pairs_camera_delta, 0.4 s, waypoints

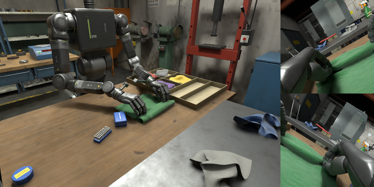R 12 95 848, 57 82 6, 58 -35 -73, 0, tips 17 44 122, 21 60 126, 4 57 126, -12 51 121, -28 53 109. L 135 40 960, 31 93 -18, -52 33 79, 0, tips 17 -43 123, 22 -58 127, 4 -55 126, -13 -49 121, -28 -50 109. Base. Camera 1272, -2 -91 -42

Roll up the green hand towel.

R: position x=+1 y=+0 z=+1 rotation rx=+0.1 ry=-0.1 rz=+0.0 thumb thumb_x=+0 thumb_y=+7 thumb_z=-2 index index_x=-1 index_y=-11 index_z=-4 middle middle_x=+0 middle_y=-4 middle_z=-2 ring ring_x=+0 ring_y=+1 ring_z=+0 little little_x=+0 little_y=+1 little_z=+0 | L: position x=-1 y=+0 z=+1 rotation rx=+0.0 ry=+0.0 rz=+0.0 thumb thumb_x=-1 thumb_y=-9 thumb_z=-3 index index_x=-1 index_y=+12 index_z=-4 middle middle_x=+0 middle_y=+5 middle_z=-2 ring ring_x=+0 ring_y=-1 ring_z=+0 little little_x=+0 little_y=-1 little_z=+0 | base forward=+0 left=+0 turn_left=+0.0
